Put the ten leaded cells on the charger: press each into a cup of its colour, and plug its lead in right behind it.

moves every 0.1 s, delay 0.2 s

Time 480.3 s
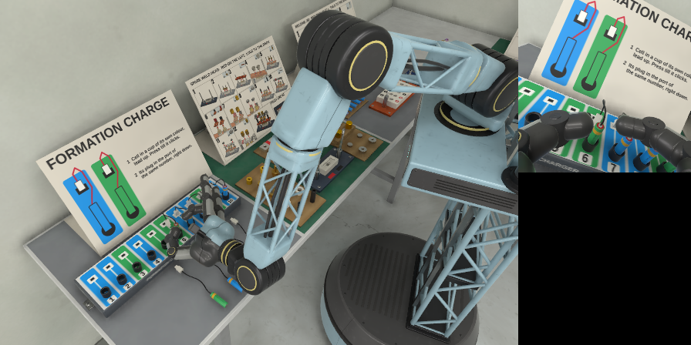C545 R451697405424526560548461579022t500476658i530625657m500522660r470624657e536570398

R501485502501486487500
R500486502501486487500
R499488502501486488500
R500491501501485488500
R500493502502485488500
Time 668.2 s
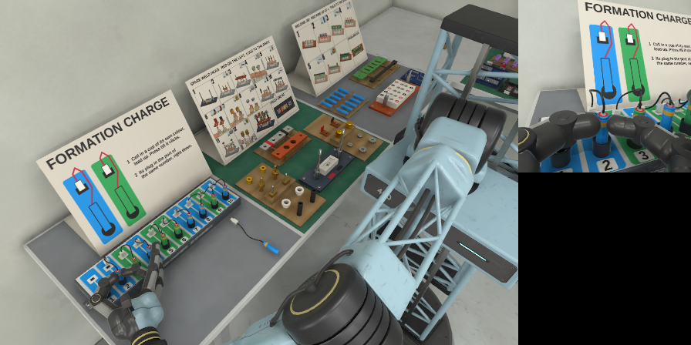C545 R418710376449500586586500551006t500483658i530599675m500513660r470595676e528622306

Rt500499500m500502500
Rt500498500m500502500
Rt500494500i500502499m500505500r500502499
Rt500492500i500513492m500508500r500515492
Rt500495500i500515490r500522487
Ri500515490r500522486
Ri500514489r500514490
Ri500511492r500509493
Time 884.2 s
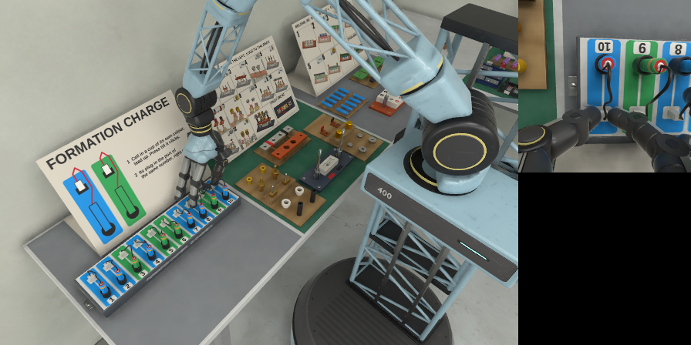C545 R465714456507599484433493426006t500484675i530595676m500513677r470602674e510545438

hold
Rt500499499m500500499
Ri500502499m500501499r500503498
Rt500498500i500505498m500503500r500506497
Rt500498500m500503500
Ri500504498m500502500
Ri500511494m500501500r500510494
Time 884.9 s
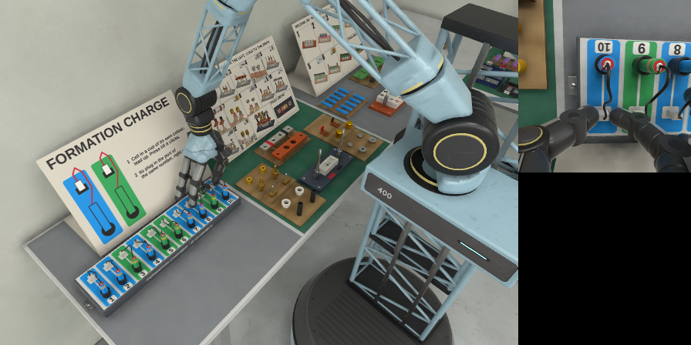C545 R465713456507599484433493426012t500481675i530598675m500517677r470602674e510545438

Ri500516491r500514490
Rt500500501i500516490r500513491
Rt500499501i500514489r500512491
Ri500510492m500501501r500508493
Ri500507494
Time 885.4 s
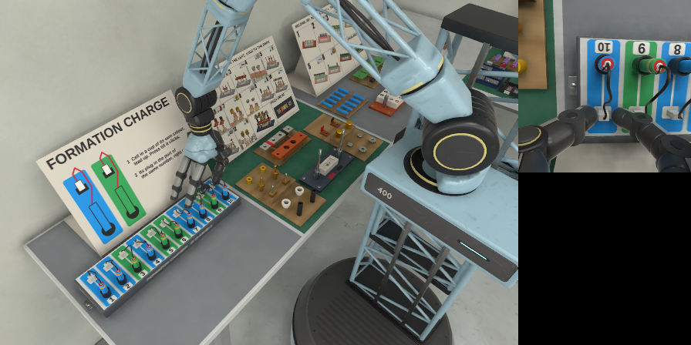C545 R465713456507598484433493426015t500479675i530615665m500518678r470618663e510545438

Ri500504497
hold
Ri500501499r500501499
hold
R500499501
R499498501
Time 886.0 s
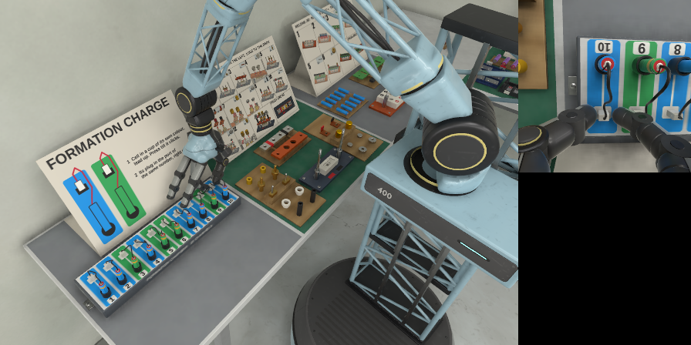C545 R465713456507598484433493426017t500479676i530624657m500519678r470624657e510545438

R498497502
R496496502
R494495503
R493494502
R491494500
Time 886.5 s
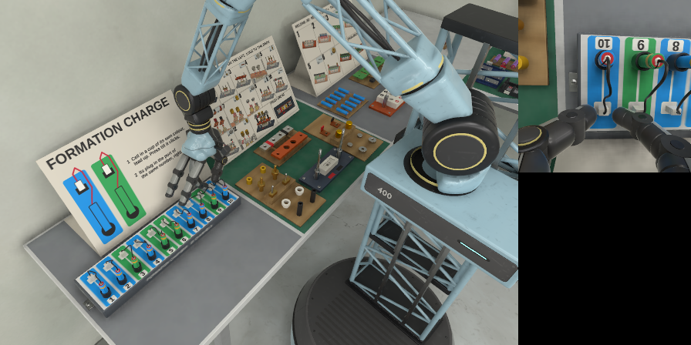C545 R464712457507598484433493426017t500479676i530624657m500519678r470625657e511545438

R488494496
R486495490
R483497484
R481498480
R480499477
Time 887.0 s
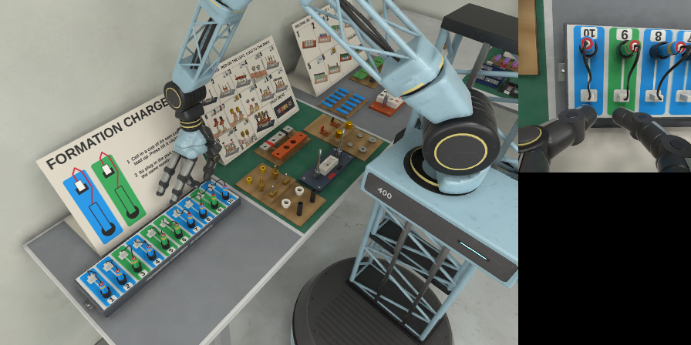C545 R457709454507598484433493426017t500479676i530624657m500519678r470625657e509545435

R479499475e492505481
R479499474e491505481
R479499474e492505483
R481500476e493505486
R485502480e494506488
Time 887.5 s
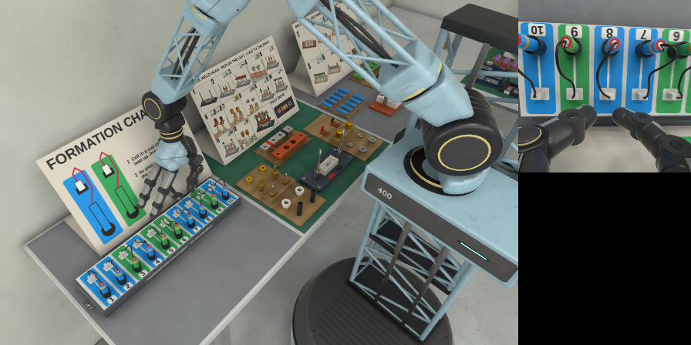C545 R445709440507599484433493426017t500479676i530624657m500519678r470625657e505548426

R490504483
R495505488
R498506492
R501506494
R503505495
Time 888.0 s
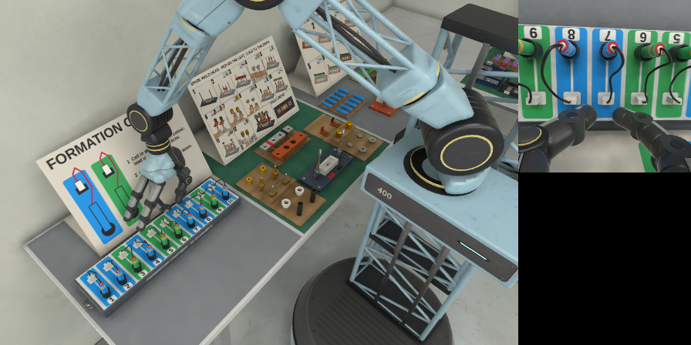C545 R441711433507599484433493426017t500479676i530624657m500519678r470625657e502551421

R504504495
R504503496
R504503497
R503502498
R502501499
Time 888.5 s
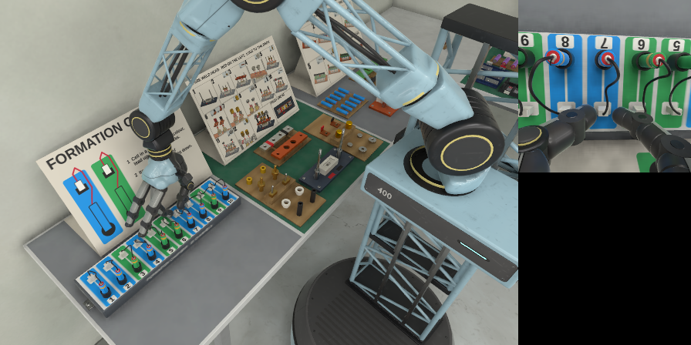C545 R442713431507599484433493426017t500479676i530624657m500519678r470625657e502551420

hold
hold
R501500500t500502500m500497500
R501501500t500505500m500494500
Rt500505500
Rt500505500m500494500
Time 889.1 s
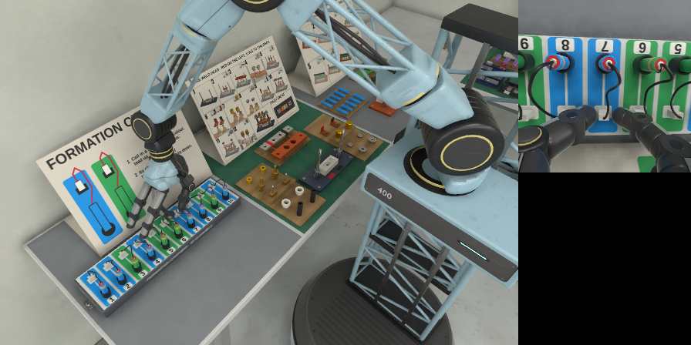C545 R443714430507599484433493426013t500480676i530624657m500517679r470625657e502551420

Rt500503499m500495498
Rt500508496i500495504m500485493r500495504
Rt500514493i500493506m500476488r500493506
Rt500517492i500492506m500474487r500493506
Ri500492506r500492506
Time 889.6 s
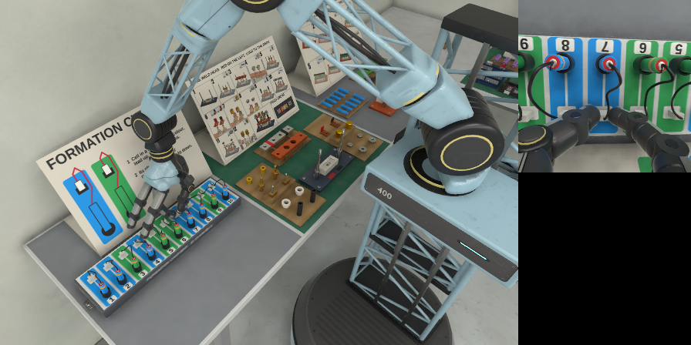C545 R443714430507598484433493426006t500483676i530621660m500513678r470621660e502551421

Ri500492506r500492506
Ri500492505r500492506
Ri500492505r500492505
Ri500492505r500492505
Ri500492505r500492505
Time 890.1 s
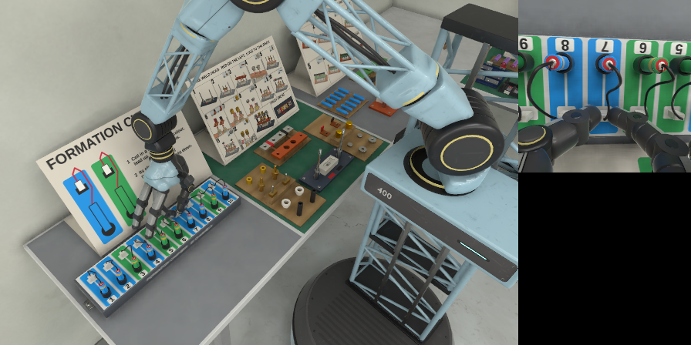C545 R443714430507598484433493426006t500484675i530609669m500513678r470610669e501551421

R500499501i500492505r500492505
R500498501i500491504m500474487r500493504
hold
hold
R500500500
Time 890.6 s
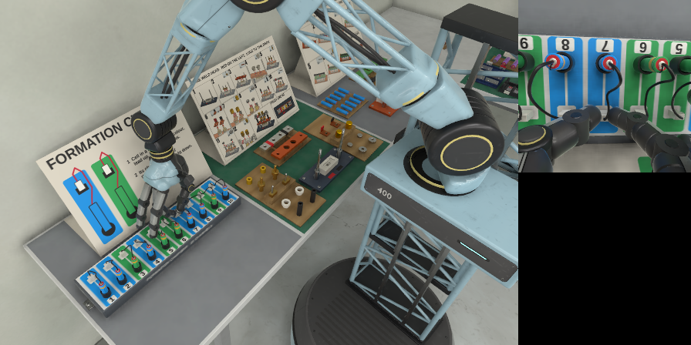C545 R443714430507598484433493426006t500484675i530596675m500513678r470599675e502551421

R500502499
R500503499
R500504500
R501505500
R501506500
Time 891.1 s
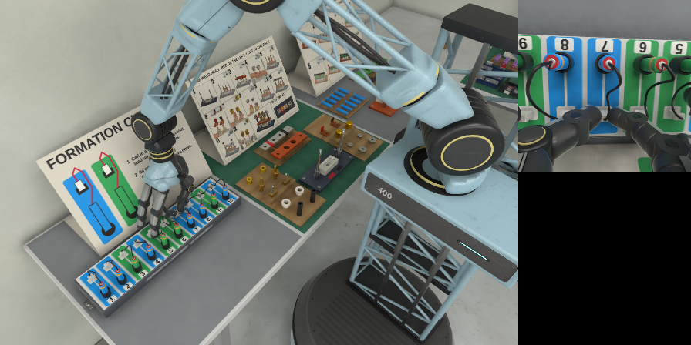C545 R443714430507599484433493426005t500484675i530595675m500513678r470598675e501551421

hold
hold
R501504499
R501502499
R501500500
R501499500
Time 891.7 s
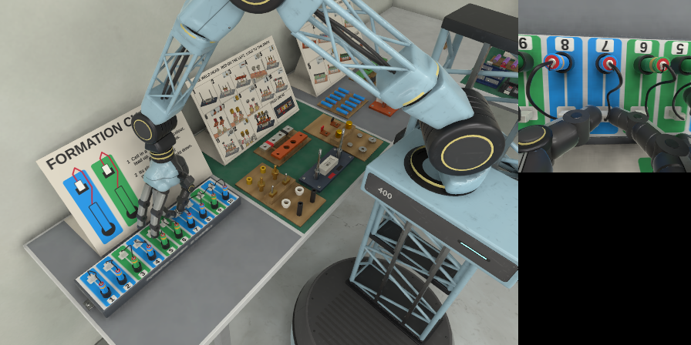C545 R443714430507599484433493426005t500485675i530595675m500513678r470598675e501551421

R500498500
R500497500
hold
hold
Rt500512495i500499501m500480491r500499500
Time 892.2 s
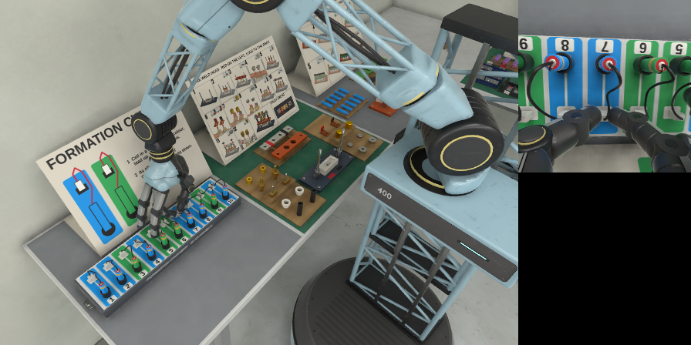C545 R443714430507598484433493426006t500484675i530595675m500513678r470598675e502551421

Rt500504499i500500501m500493498
Rt500499500i500500499m500501500r500501500
Ri500500499r500501500
Rt500499499m500500499
Ri500501500m500500499
Rt500497500i500502499m500503500r500501499
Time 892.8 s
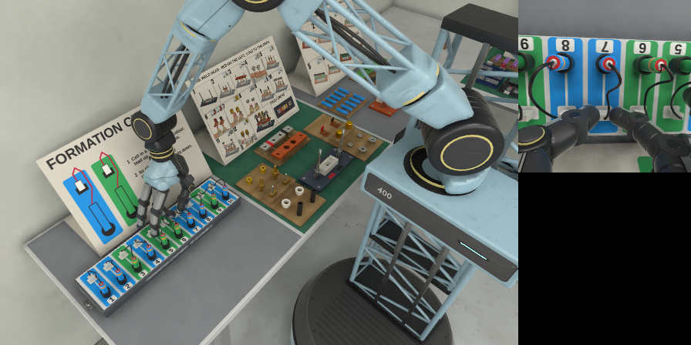C545 R443713430507599484433493426010t500482675i530595675m500515678r470598675e502551421

Rt500497500m500503500
hold
Rt500499500i500512494r500513492
Ri500520489m500501500r500516490
Rr500518488
Ri500513492r500514490
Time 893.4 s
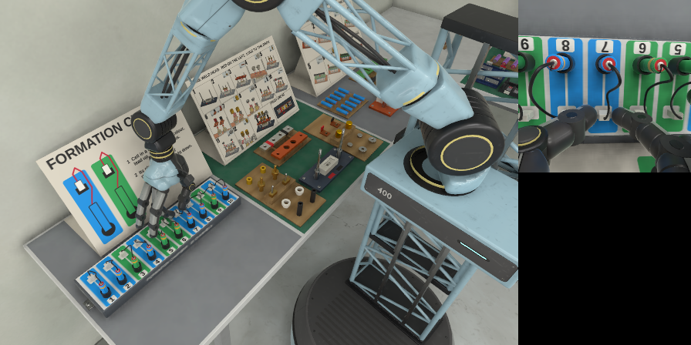C545 R443713430507599484433493426016t500479675i530606670m500518678r470608669e502551421

Ri500510493r500510492
Ri500508494r500506495
Rt500500501
Ri500502498r500502498
hold
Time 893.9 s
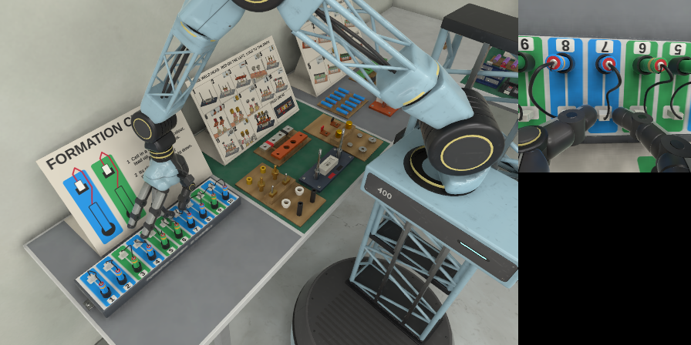C545 R443713430507598484433493426016t500479676i530623659m500519678r470624658e502551421

Ri500502498
Ri500503497
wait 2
R499499500
R498498501i500504496
R497496502
R497495503
R495494502
R493493501
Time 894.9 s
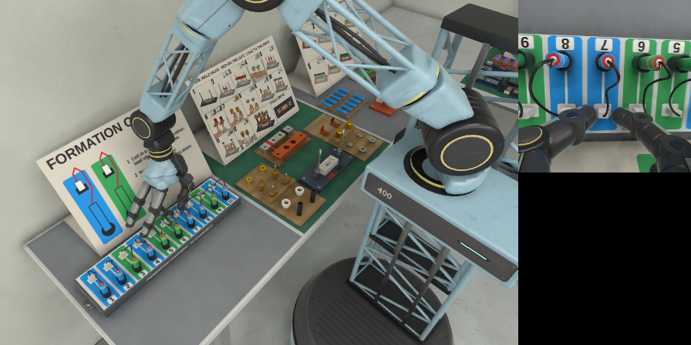C545 R442712431507598484433493426016t500479676i530622659m500519678r470625657e502550421

R490491499
R489490496
R487489490
R483489484
R480491479
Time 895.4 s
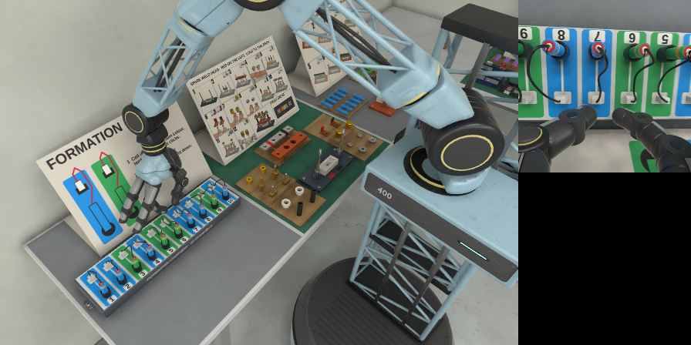C545 R437707430507598484433493426016t500479676i530622659m500519678r470625657e502550419

R477494475
R475496472
R473498469
R473500468e490514479
R472500469
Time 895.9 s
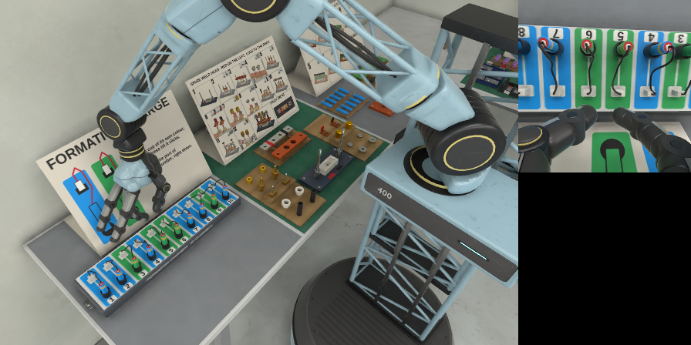C545 R426704418508598484433493426016t500479676i530622659m500519678r470625657e499554411

R472500468
R472499469
R473499469
R473499468
R475501470
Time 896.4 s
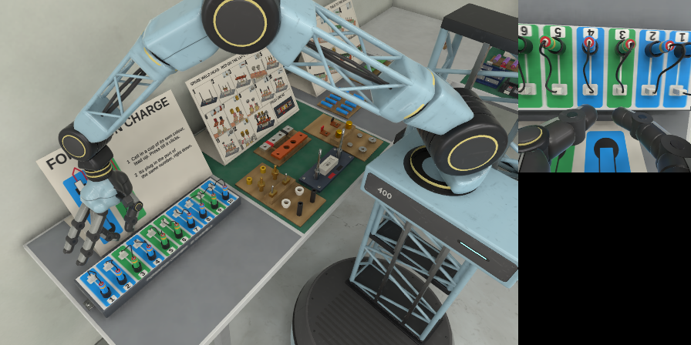C545 R410704401508598485433494426016t500479676i530622659m500519678r470625657e493563401

R477502471
R479503474
R482503478
R487503484
R491501490
